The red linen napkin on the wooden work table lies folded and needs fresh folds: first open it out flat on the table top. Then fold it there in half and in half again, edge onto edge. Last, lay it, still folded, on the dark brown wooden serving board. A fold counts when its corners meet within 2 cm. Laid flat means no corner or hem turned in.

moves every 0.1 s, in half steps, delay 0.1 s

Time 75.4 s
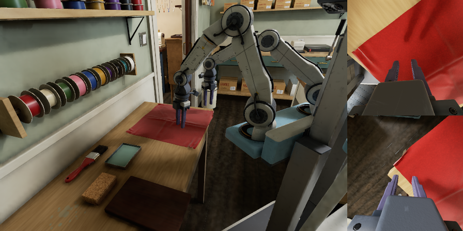C529 R549624506500600500408500460030e608530475 L502623451492600505445491583023e552508423

L452484613507544510493
L454490611506542511500
L455494610504542513500
L459500605504540515500
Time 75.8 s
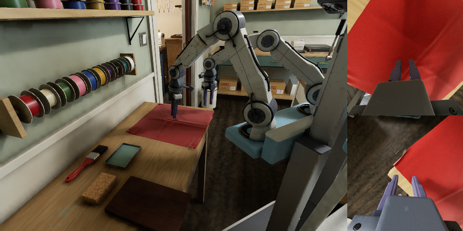C529 R549624506500600500408500460030e608530475 L494620471488599511469486594016e547513431

L461504601503540517494
L462508600503540520500
L462512602502540521500
L463514601502538521500
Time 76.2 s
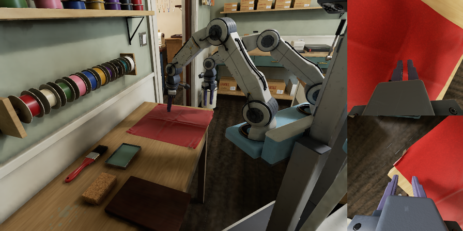C529 R549624506500600500408500460030e608530475 L487621487482597515491483598010e544517438

L463516601502538521497
L462516600505538521500
R501504499500500500481 L463516601505540521500
R507518493 L463516601503540523500
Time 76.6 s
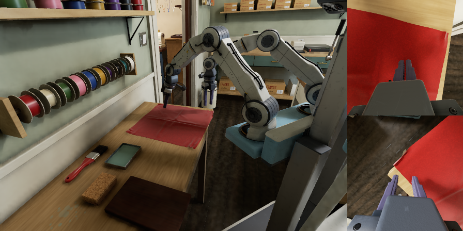C529 R549624506500600500408500460030e608530475 L481624505475594521517483597003e541524447

R513536487499500499470 L463516601502540521495
R514544486 L463518598502538521500
R514546486 L465520594503536520500
R514540488 L473524574502528516500
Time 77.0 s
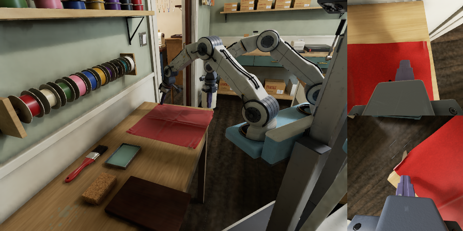C529 R550630504500600500408500460000e607531475 L474627525469590531545486588000e536537458

R513532493 L482530550502520510500
R508520497 L492536526502510507500
R504510499 L496538510
L500526503
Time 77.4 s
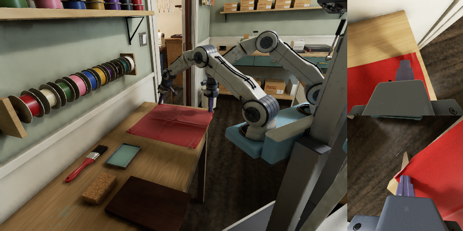C529 R552635503500600500408500460000e607532475 L471632533467588535555488582000e534543461

L497512500
L486506500501498499500
L472506500
L462506499501496496500
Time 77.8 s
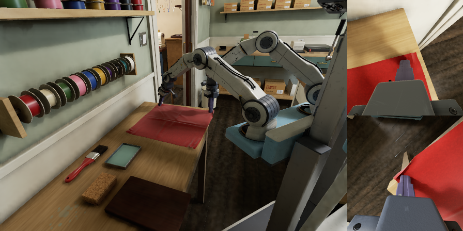C529 R552636503500600500408500460000e607532475 L469635534466587536555488582000e533546462

L459506499501494496500
L458506501
L459506499501494499500
L472506500
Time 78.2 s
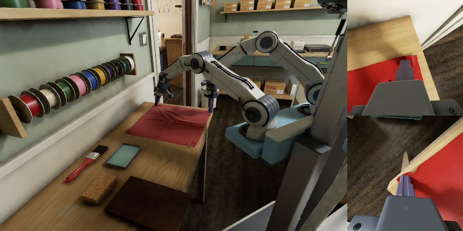C529 R552636503500600500408500460000e607532475 L463635535467587536553486584000e530550462

L484506499
hold
hold
hold
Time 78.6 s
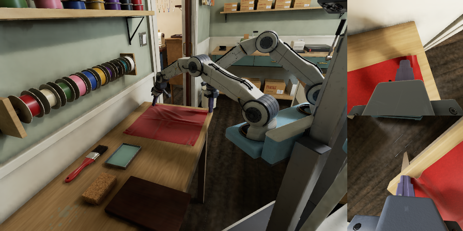C529 R552636503500600500408500460000e607532475 L460635535466587536552486584000e528553462

hold
L501482496
R500496500 L504460487500498497500
R500478500 L519448460498492493500
R497458503501500501530 L537456427496484487514
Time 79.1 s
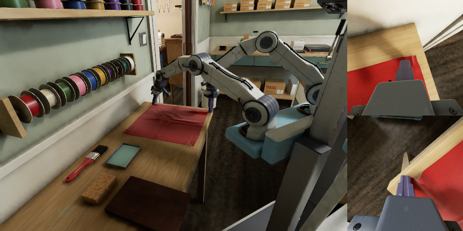C529 R552635503501600500408500460000e607532475 L460631533467587535551485585000e529551461

R482446513 L551468402494478483509
R465446522500500500500 L556476390493476482500
R465462522 L559480387491474480500
R475476515 L562482384491474480506
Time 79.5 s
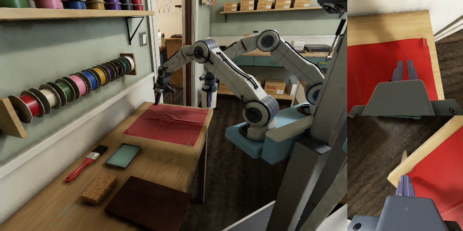C529 R549627505500600500408500460000e608530475 L469625517471591528539484591008e533536454

R487488507 L562482384493474479500
L560482383493474479500
L560484383493474479500
L560484383491476480505
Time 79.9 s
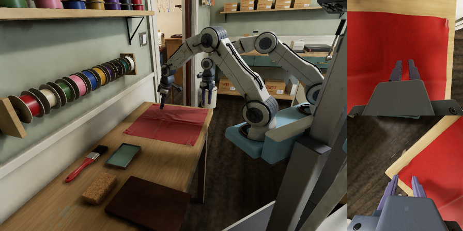C529 R546624507500600500408500460030e606533476 L480621493480596520519484597014e540521441

L560488383491476480500
L560492383491474480500
L559496384491472483500
L557500383493470487506
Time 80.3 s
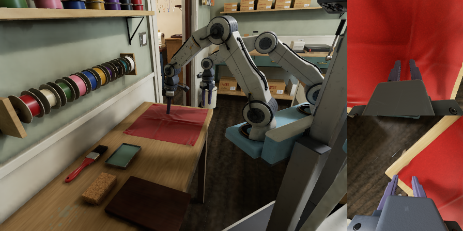C529 R546624507500600500408500460030e606533476 L491620473488598512502488599019e546513431

L556506385494470489500
L556510385493470490500
L555512386493470490500
L553512385493468490505
